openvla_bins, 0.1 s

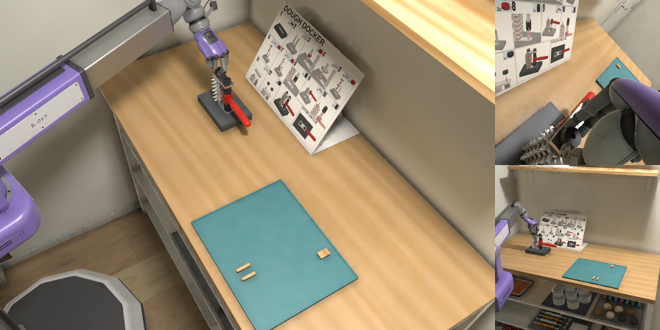R -90 -304 1543, 0 63 77, 68 57 -46, 17, tips 15 31 122, 24 63 123, 6 62 123, -7 29 64, -17 31 57. Base. Camera 1172, 0 -63 -78

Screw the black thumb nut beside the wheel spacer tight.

128 128 128 128 139 141 6 128 128 128 128 128 128 128 128 128 128 128 128 128 128 128 128 128 128
